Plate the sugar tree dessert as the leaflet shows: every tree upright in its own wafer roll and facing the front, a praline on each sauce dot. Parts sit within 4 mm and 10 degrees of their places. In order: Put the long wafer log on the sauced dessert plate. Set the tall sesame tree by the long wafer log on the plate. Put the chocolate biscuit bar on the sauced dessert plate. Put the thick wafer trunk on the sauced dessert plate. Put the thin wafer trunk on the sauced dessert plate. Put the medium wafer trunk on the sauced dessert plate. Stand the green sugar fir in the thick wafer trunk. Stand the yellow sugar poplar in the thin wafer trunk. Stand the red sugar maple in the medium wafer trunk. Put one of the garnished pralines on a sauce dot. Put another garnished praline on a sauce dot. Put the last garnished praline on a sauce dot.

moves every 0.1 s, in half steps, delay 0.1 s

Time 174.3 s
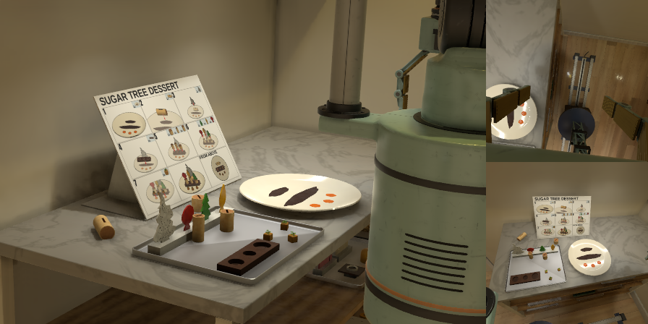C515 R626599738501600503587500451176e616409689

hold
B501500503
B505500512
B510500525
B516500538
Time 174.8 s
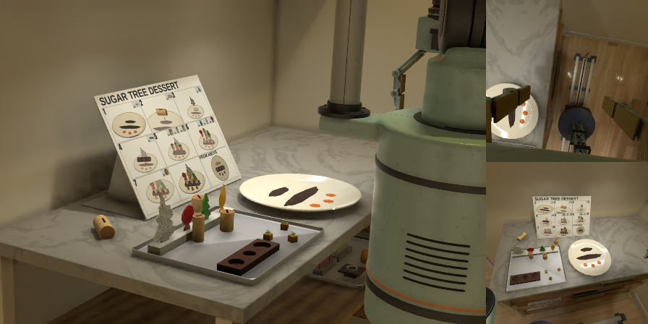C515 R623599740501600503588501453176e615409690

B521499549
B527498558
B532497566
B536494572
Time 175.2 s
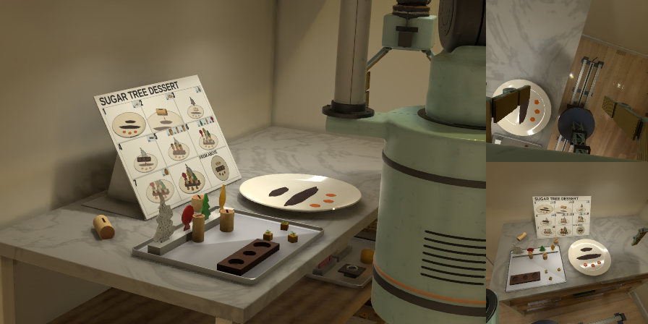C515 R602599751501600503595500467176e602409699

B540491576
B543489578
B544486578
B543483575
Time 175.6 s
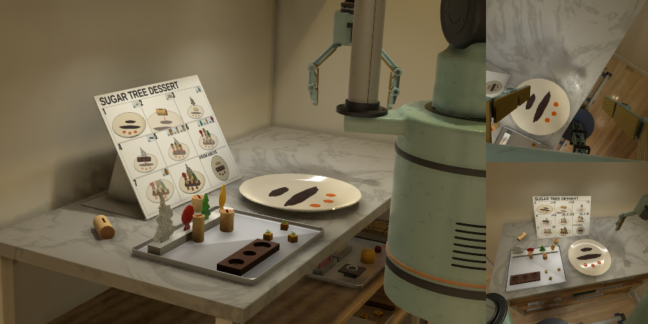C515 R571600763501600503599500490176e583409712

B540482570
B536481564
B531481556
B525483545
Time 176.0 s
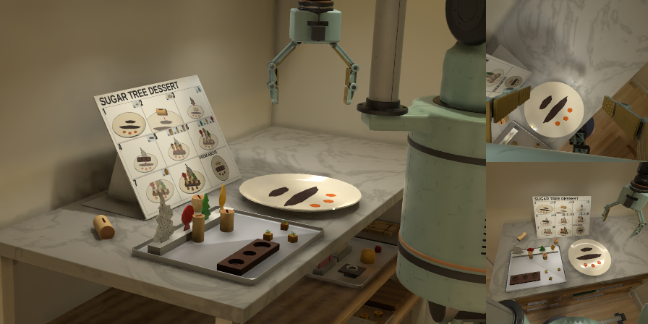C515 R547600768501600503599499510176e568410721

B519486534
B512491522
B505496510
hold
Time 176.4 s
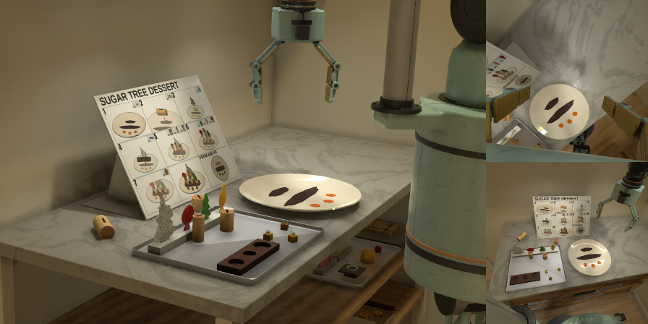C515 R537600769500600503598500519176e561409725

B500500501
B502499503
B503498505
B503497506
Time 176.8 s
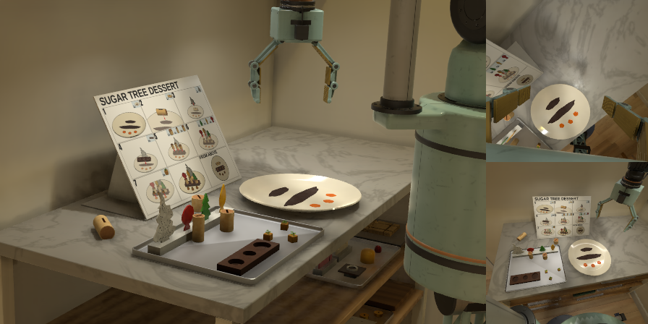C515 R537599769499600503598500520176e561409725

B503496507
B504496508
B506496509
B506495510
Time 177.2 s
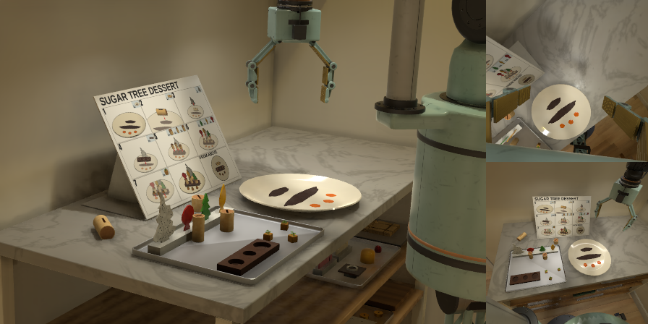C515 R535599769499600503598500522176e560409725

B506494511
B506495512
B506494513
B506493513
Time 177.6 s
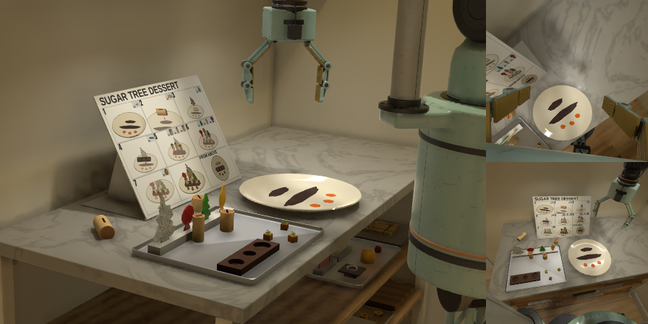C515 R531600769499600503597500525176e558409726

B507493514
B508493514
B508493515
B507493515
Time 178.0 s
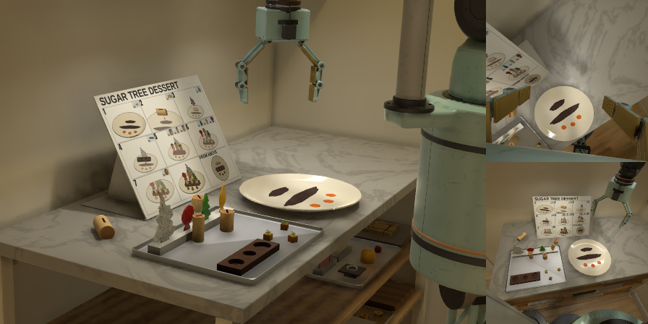C515 R527599768499600503596500529176e556409727

B507492515
B507492515
B507492515
B507492515
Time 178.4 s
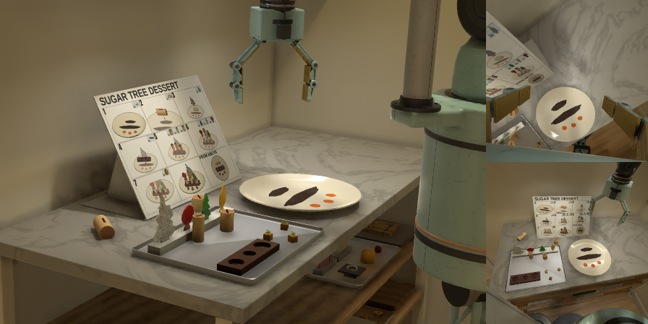C515 R523599768499600503594500534176e554409728

B507492515
B507492514
B506493513
B506493513
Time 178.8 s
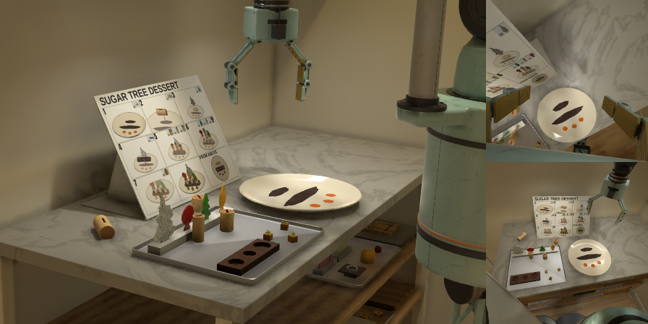C515 R520599767499600503593500538176e552409728

B505493512
B505494511
B505495510
B504495509
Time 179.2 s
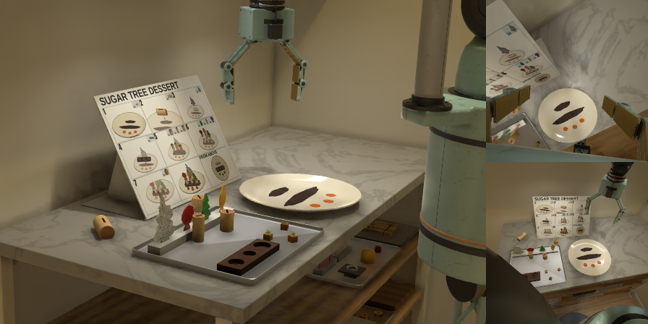C515 R517599766498600503591500541176e550409729

B503495508
B502496507
B502497506
B502497504
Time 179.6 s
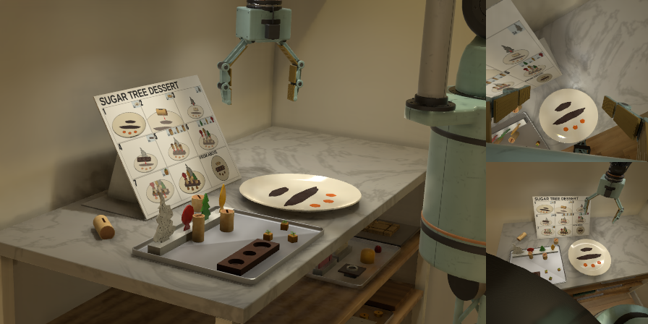C515 R515599765498600502590500543176e550409729

B502498503
hold
hold
hold
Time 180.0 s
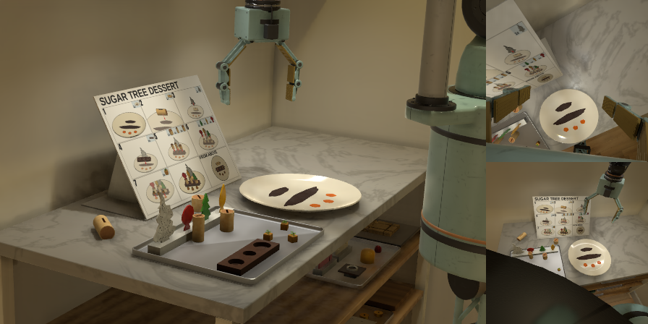C515 R514600765498600502590500544176e549409729

hold
hold
hold
hold
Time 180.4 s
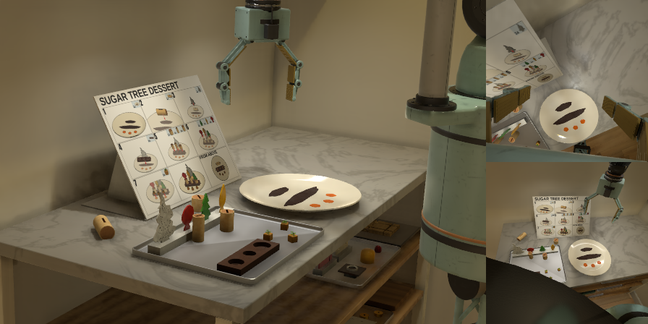C515 R515599765498600502590500544176e549409729

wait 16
R502500502 B500499501
B500499502
R504500502500502500500 B501499503
R504500502 B502498504
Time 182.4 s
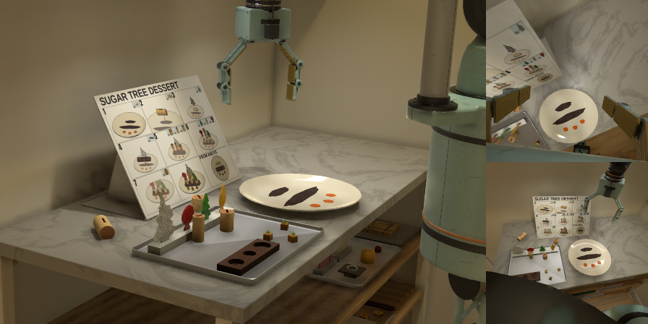C515 R515599765498600502590501544176e549409729

R506500503500502500500 B502497505
R508500505500502500500 B502497506
R508500505500504500500 B502497507
R509500507 B502497508
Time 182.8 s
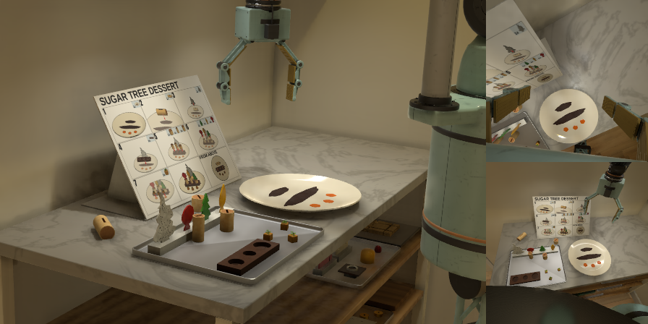C515 R515599765498600502590501544176e549409730

R512500505500502500500 B502496508
R509500507500504500500 B503496509
R511500507500504500500 B504495510
R511500507500504500500 B503494511
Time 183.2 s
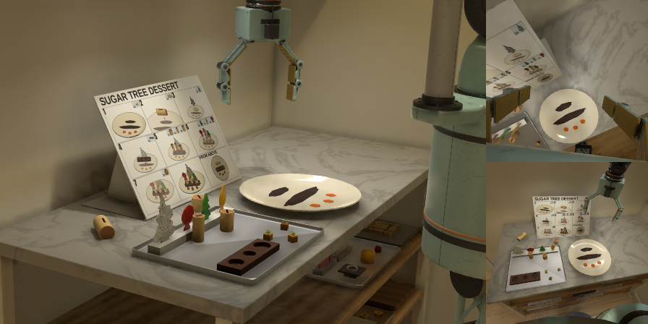C515 R515599766498600502590501543176e549409730

R515500508500504500500 B503494512
R513500509500506500500 B504494513
R513502509500506500500 B504494514
R517500510500506500500 B504493514
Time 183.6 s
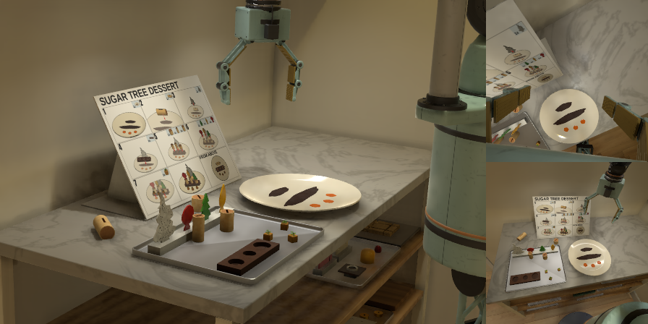C515 R515600765498600502590501543176e550409731

R517498510500506500500 B505492515
R515500512500506500500 B505492516
R515500514500506498500 B504491517
R517498512500506498500 B504491518
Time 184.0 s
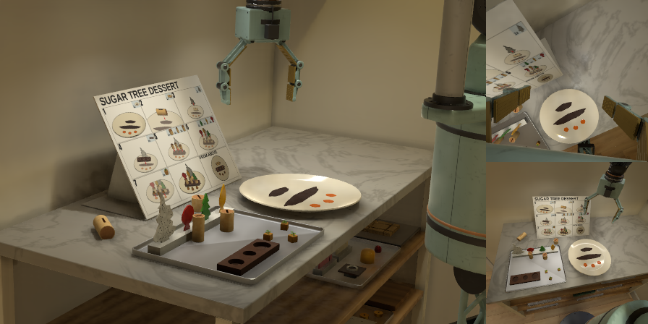C515 R515600765498600502590501543176e550408733

R517500514500508500500 B505491518
R517502514500508500500 B506490518
R519500512500508500500 B505489519
R519500514500508500500 B505489520
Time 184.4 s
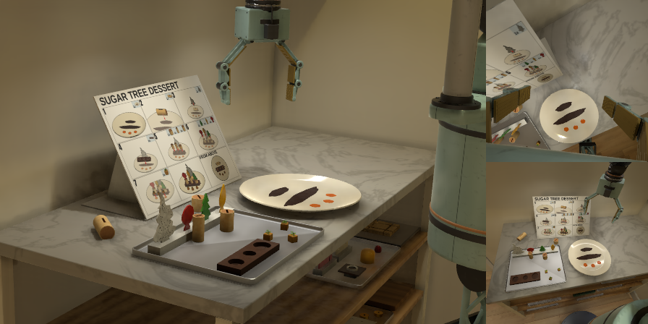C515 R515599765498600502590501543176e550408734

R521498514500508500500 B505489521
R516500516500508500500 B505488521
R519500514500508500500 B505488522
R518500516500508500500 B505487522
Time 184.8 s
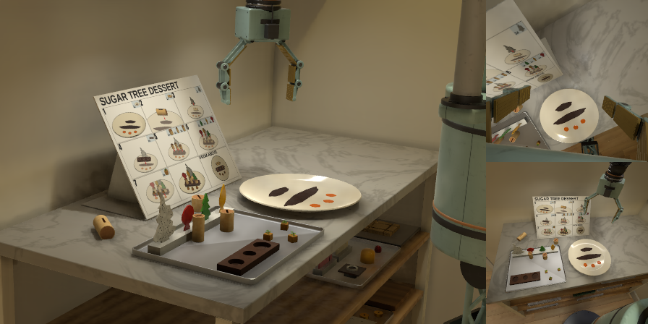C515 R515599765498600502590501543176e550408735

R518500516500508498500 B505487522
R520500518500510500500 B505487523
R516502518500510500500 B504486524
R518500518500510500500 B504486524
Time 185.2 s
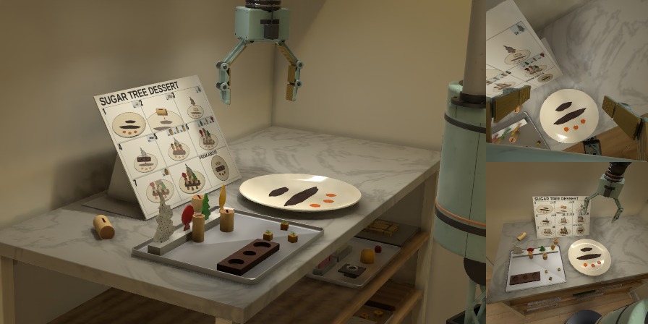C515 R515600765498600502590501543176e551408737

R518498518500510500500 B505486524
R516500520500510500500 B504485524
R516500520500508500500 B503485525
R518498520502508500500 B504485525
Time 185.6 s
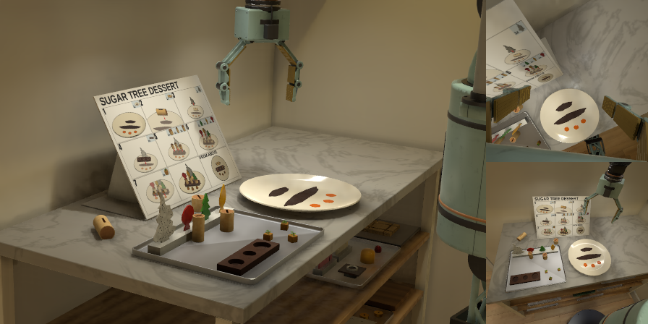C515 R515599765498600502590501543176e551407739

R514502522500510500500 B504484525
R514500520500510498500 B503484525
R516498520500510500500 B503484525
R512500519500510500500 B503484525
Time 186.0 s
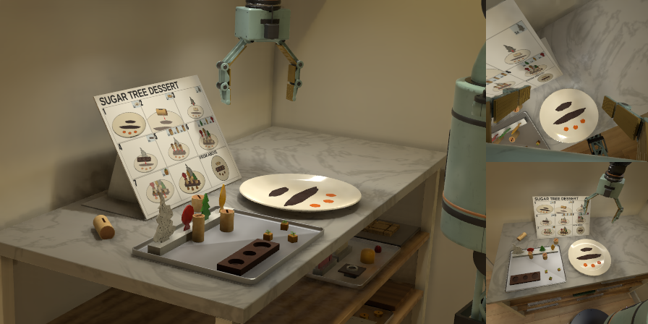C515 R515599765498600502590501544176e552407740

R516502522500510500500 B502484526
R514500522500510500500 B501484526
R512500521500510500500 B502484526
R512500523500510500500 B502484525
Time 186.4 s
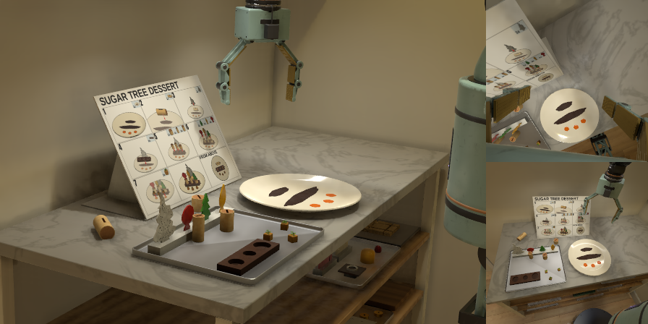C515 R514599765498600502590501543176e553407742

R512500523500510500500 B501484525
R512498521502510500500 B500484525
R510500523502510500500 B500484526
R512500523500510500500 B500484525
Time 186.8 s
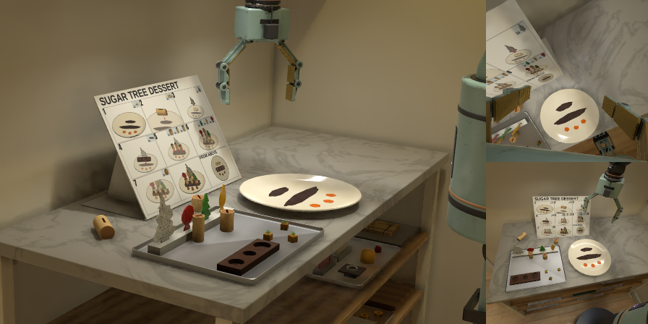C515 R514599765498600502590501543176e553407743

R510500523500510500500 B500484525
R510500523500510500500 B500484525
R507500525500510500500 B499485525
R507500525500510498500 B499485524
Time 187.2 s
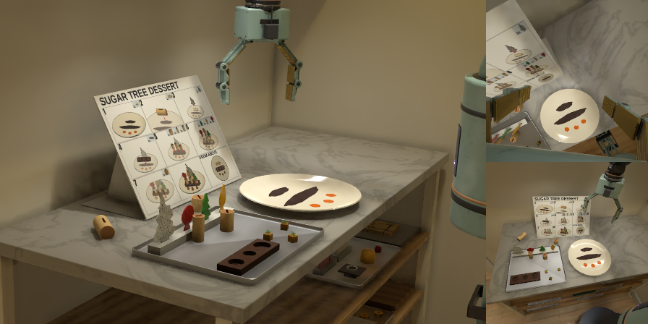C515 R514599765498600502590501543176e554407745

R508500523500508500500 B499485523
R505502525500508500500 B498485523
R508500523500510500500 B498486523
R506500523500510500500 B498487523
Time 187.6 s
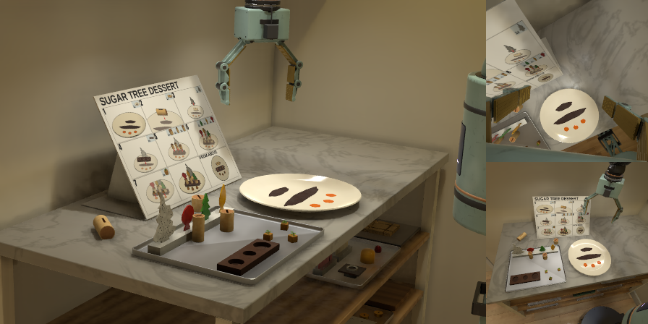C515 R514599765498600502590501543176e555408746

R504502523502508500500 B498487522
R506498523502508500500 B498487521
R506498523500508500500 B497487521
R504500523500508500500 B497488521
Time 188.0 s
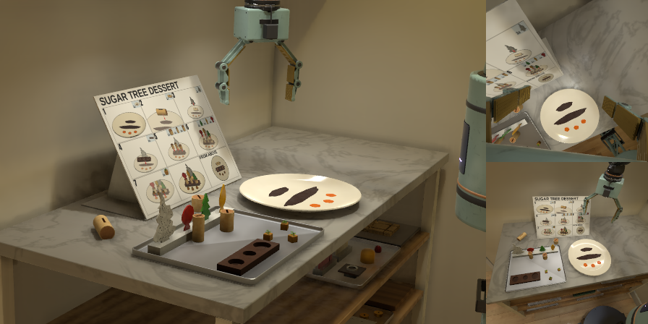C515 R514599765498600502590500543176e556408747

R504500521500508500500 B498488520
R502502520500508500500 B498489519
R504500523500508500500 B497490518
R504498521500506500500 B497490518
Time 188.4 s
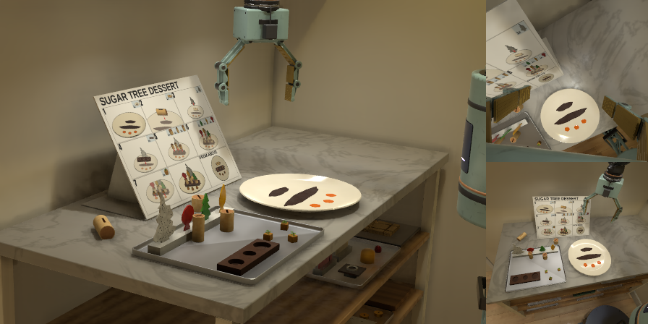C515 R514600765498600502590501543176e557408748

R502500520500506500500 B497490518
R502502520500506500500 B497490517
R502500518500506500500 B497491515
R500500518502506500500 B497492515
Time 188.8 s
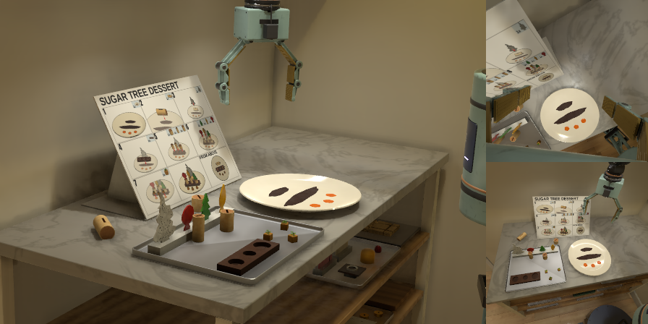C515 R514599764498600502590501544176e558408749

R500500518502506500500 B497493514
R500500516500506500500 B498493513
R502500516 B498493513
R500502516500504500500 B497493512
